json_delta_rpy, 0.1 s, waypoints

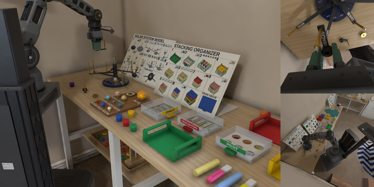R 449 -256 988, 0 0 -100, -85 -53 0, 25. Base. Camera -1049 -607 1285, 93 6 -37, 5 -100 -2

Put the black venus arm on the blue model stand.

{"arm": {"position": {"x": 1.2, "y": -75.9, "z": -2.7}, "rotation": {"roll": -0.1, "pitch": -0.1, "yaw": -0.8}, "grip": 0.00}, "base": {"forward": -0.2, "left": 0.0, "turn_left": 0.0}}
